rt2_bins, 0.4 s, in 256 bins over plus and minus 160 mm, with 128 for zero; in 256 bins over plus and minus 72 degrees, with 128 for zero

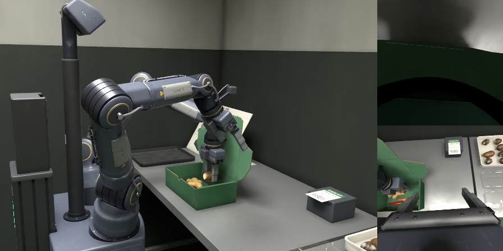R 410 -274 279, 59 2 -81, 3 -100 0, 110. L 478 -48 77, -1 1 -100, 1 -100 -1, 36. Base. Camera -229 -1182 559, 46 86 -20, 89 -46 2

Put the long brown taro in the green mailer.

0 128 128 128 128 128 128 0 128 128 88 128 128 128 139 128 128 128
